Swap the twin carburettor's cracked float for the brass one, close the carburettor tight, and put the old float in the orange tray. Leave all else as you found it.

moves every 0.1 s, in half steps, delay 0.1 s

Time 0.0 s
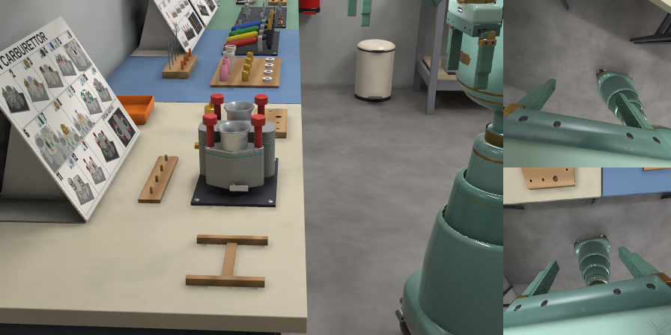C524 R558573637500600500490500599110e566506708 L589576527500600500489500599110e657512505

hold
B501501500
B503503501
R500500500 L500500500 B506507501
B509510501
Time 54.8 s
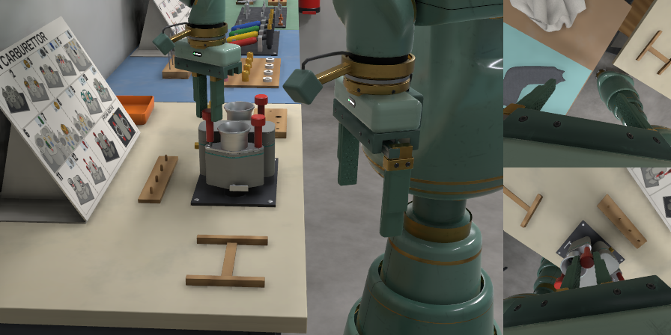C524 R478592521500600501422500562023e482510588 L528576407500600500477500597110e598512392

R501478502
R500482500500502500500
R493488498500510500500
R485492496500518500500
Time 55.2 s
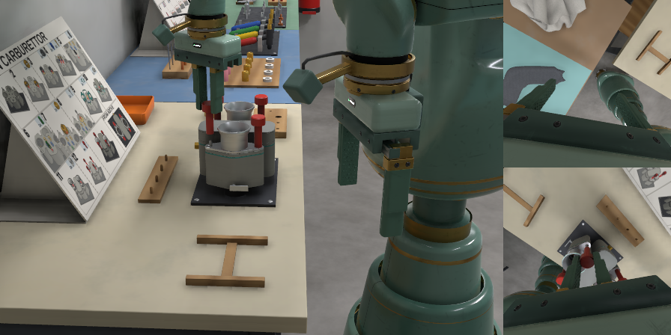C524 R478588522500600501423500563023e483508589 L528576407500600500477500597110e598512392

R478494497500524500500
R473496498500530500500
R468496497498536501500
R468496497498538501500
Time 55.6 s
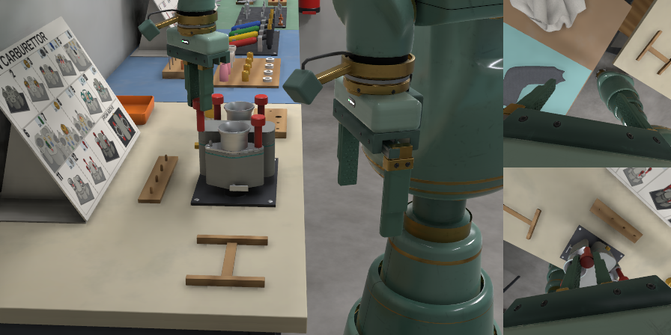C524 R473587521501600501437500578023e483509588 L528576407500600500477500597110e598512392

R470498497500536500500
R475502496500532500500
R476504498500530500500
R476504498500530500500
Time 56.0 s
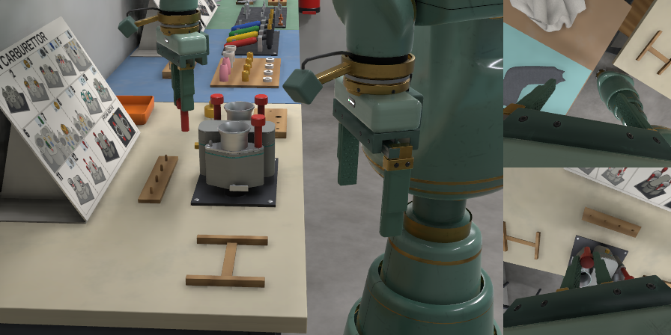C524 R467587520501600500459500591023e482510587 L528576407500600500477500597110e598512392

R474508499501530502500
R473510500500530503500
R473512500498530501500
R476514501500530500500
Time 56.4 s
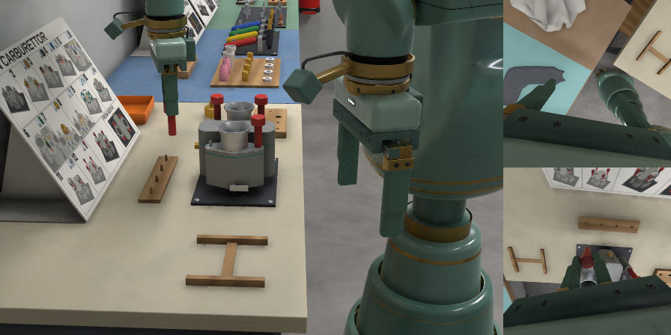C524 R460590520500600500484500599023e482513585 L528576407500600500477500597110e598512392

R476518498500530500500
R476520498500528500500
R479522498500528500500
R482524499500528503500
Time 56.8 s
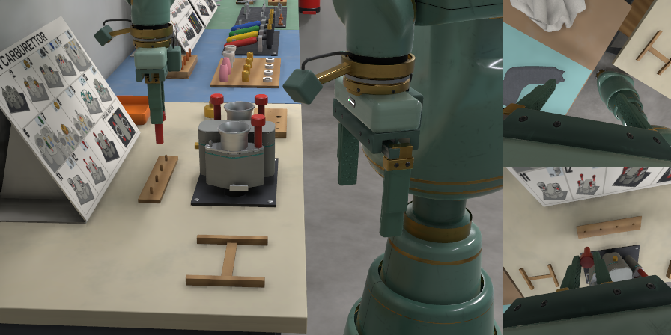C524 R455594519501600500504500600023e481517583 L528576407500600500477500597110e598512392

R484526499500528503500
R487526500500528500500
R493530498500528500500
R496530498498526501500
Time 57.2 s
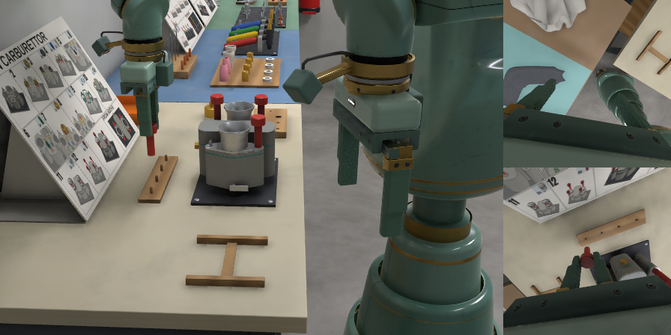C524 R452600519501600500525499597023e481522581 L528576407500600500477500597110e598512392

R497532500498522501500
R498530501500518500500
R501526502500514500500
R501520502500510500500
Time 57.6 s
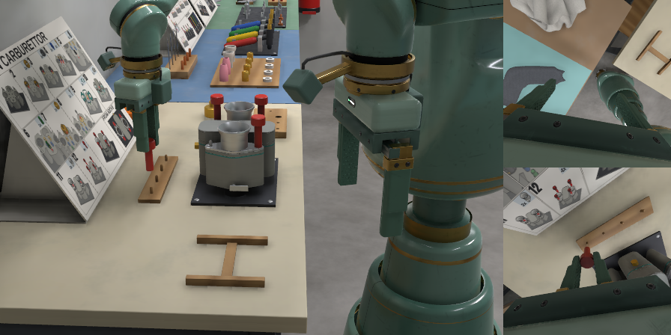C524 R452607519501600500540500591023e481526580 L528576407500600500477500597110e598512392

hold
hold
hold
R500504500
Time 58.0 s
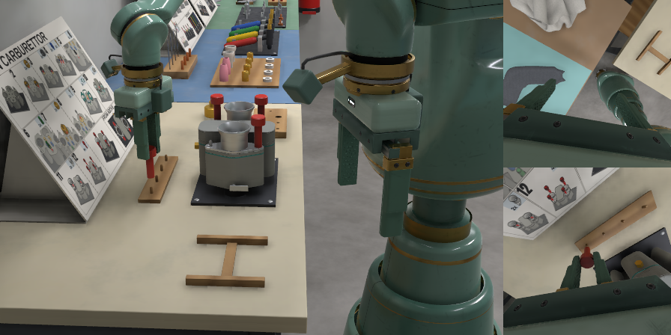C524 R452609519501600500543500590023e481527580 L528576407500600500477500597110e598512392

R500508500
R500512497
R500516497
R500518500
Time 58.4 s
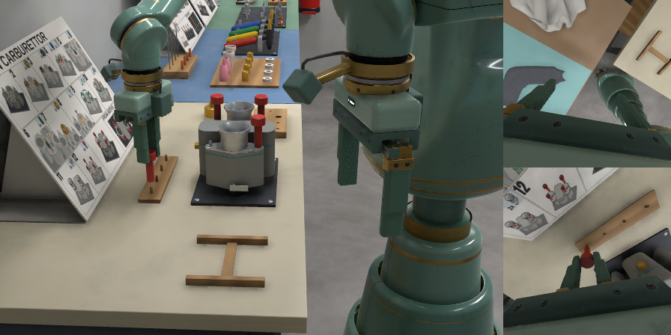C524 R451611519501600500543500590023e481529579 L528576407500600500477500597110e598512392

R501518502
R501514502
R502510499
R502506499
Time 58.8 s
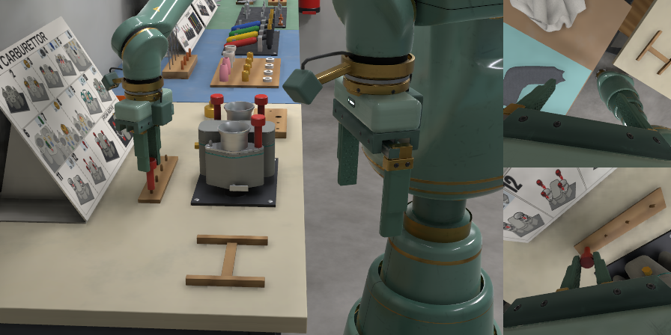C524 R452615519501600500543500590023e481531578 L528576407500600500477500597110e598512392

hold
hold
hold
R501502502
R501506502
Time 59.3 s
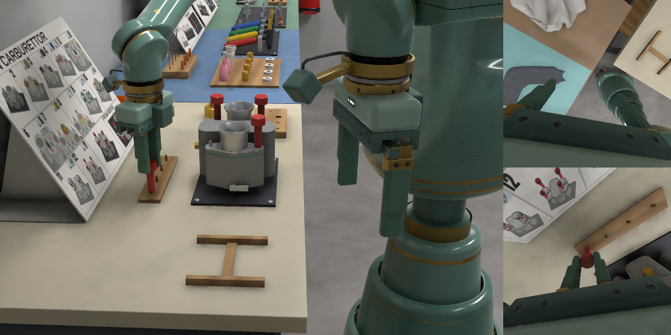C524 R452615519501600500543500590023e481532578 L528576407500600500477500597110e598512392

R501506502
R503504500
hold
R502500499500500500515
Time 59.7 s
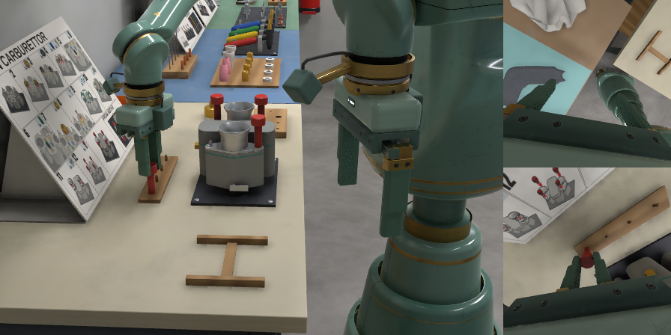C524 R452617519500600500543500590023e481532578 L528576407500600500477500597110e598512392

hold
hold
hold
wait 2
R500484503500502500500
